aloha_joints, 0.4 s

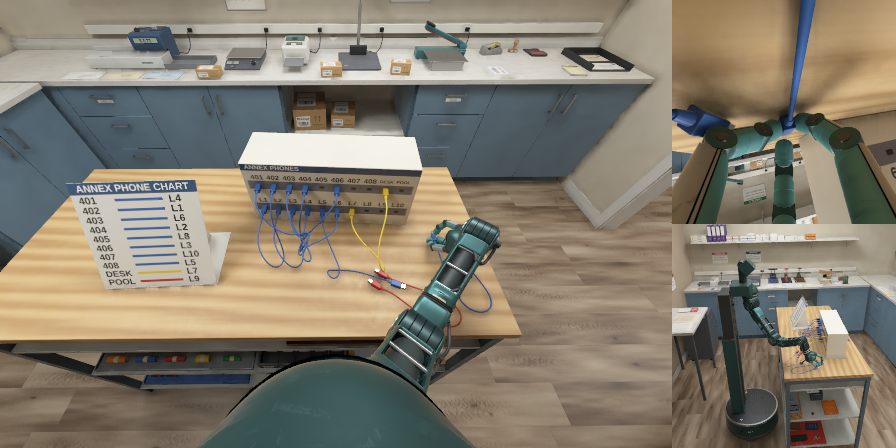R joints 40 36 75 -2 -81 -91, 595 -312 23, 69 24 -69, 25 81 53, 14, tips 0 -10 152, 17 10 157, -14 8 152. Torso joints 679. Base. Head 0 50. Camera 107 0 669, 64 0 -77, 0 -100 0
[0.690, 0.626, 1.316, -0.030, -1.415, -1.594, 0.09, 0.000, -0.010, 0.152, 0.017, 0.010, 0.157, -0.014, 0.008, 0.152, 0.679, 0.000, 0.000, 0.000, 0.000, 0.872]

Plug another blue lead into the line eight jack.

[0.689, 0.623, 1.310, 0.070, -1.405, -1.770, 0.00, 0.000, -0.009, 0.150, 0.013, 0.008, 0.155, -0.014, 0.008, 0.152, 0.679, 0.000, 0.000, 0.000, 0.001, 0.872]
